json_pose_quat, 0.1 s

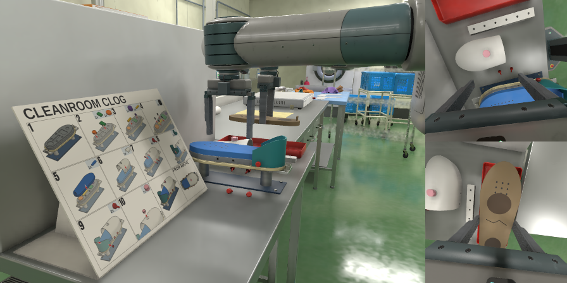R 574 -355 126, 0 0 -100, 0 -100 0, 93. L 618 -69 120, -3 1 -100, -99 11 3, 128. Base. Camera 255 911 339, 38 -89 -23, -92 -40 1
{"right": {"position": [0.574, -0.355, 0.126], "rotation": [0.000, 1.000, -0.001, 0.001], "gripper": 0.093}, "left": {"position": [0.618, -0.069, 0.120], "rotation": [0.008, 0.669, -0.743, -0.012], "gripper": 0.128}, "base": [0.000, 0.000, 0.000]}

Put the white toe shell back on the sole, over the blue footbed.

{"right": {"position": [0.573, -0.355, 0.126], "gripper": 0.083}, "left": {"position": [0.631, -0.089, 0.112], "rotation": [0.009, 0.503, -0.864, -0.012]}}
